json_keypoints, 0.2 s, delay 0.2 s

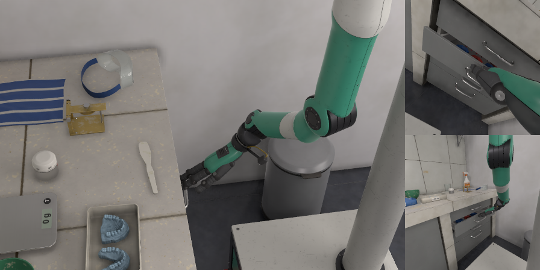R 300 -241 503, 0 0 -100, 100 -1 0, 35, tips 73 128 92, 38 177 120, 6 190 126. Camera 559 951 1927, -12 -70 -70, -99 16 1
{"arm": {"points": [300.8, -240.8, 622.9, 272.7, -240.8, 503.0, 327.9, -241.2, 502.8], "thumb": [72.6, 127.9, 91.7], "index": [37.7, 177.3, 119.6], "middle": [6.2, 189.8, 126.2]}}

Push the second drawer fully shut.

{"arm": {"points": [325.2, -241.0, 622.6, 297.1, -241.5, 502.5, 354.3, -241.4, 502.7], "index": [37.6, 177.4, 119.6], "middle": [7.7, 194.0, 120.1]}}
